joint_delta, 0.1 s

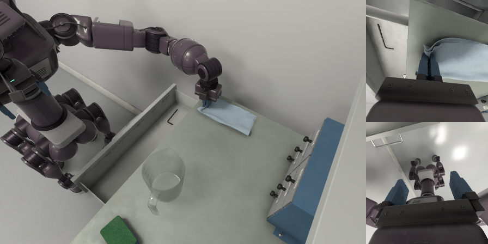R joints 119 55 -41 122 -65 115 -79, 523 -84 1136, 0 0 -100, 0 -100 0, 94. L joints 87 63 -37 69 72 -98 114, 833 393 894, 5 0 -100, 100 7 5, 4. Torso joints 102. Camera 1100 -144 1565, -35 47 -81, 81 59 -1

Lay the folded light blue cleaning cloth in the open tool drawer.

R502499500499500501500500 L499500500498501500498497
